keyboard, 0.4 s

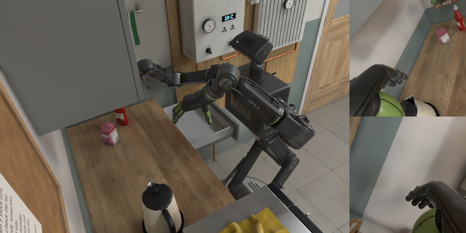R -411 732 1230, -85 31 43, -45 -1 -89, 71, tips 15 6 125, 21 93 127, 4 91 125, -12 92 121, -28 97 106. L 9 616 746, -6 100 3, 96 7 -27, 96, tips 15 12 123, 21 -106 124, 4 -106 125, -13 -107 122, -28 -104 102. Base. Camera 2002, -6 62 78, 100 9 0

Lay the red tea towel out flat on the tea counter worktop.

R> a25 r47 w54 i4 e1 j8 x12 thumb 0 8 0 index 0 -4 1 middle 0 -6 0 ring 0 -4 0 little 0 -5 2
